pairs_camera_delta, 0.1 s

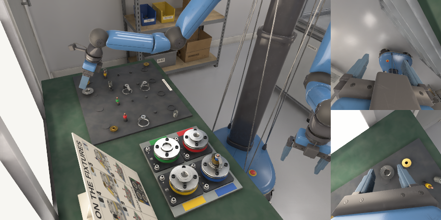R -355 -127 1079, -44 68 58, -4 -66 75, 63. L 447 174 812, -2 75 66, -87 -34 36, 94. Base. Camera 704, 2 -75 -66

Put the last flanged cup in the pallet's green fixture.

R: position x=+0 y=+4 z=+3 | L: position x=+0 y=+0 z=+0
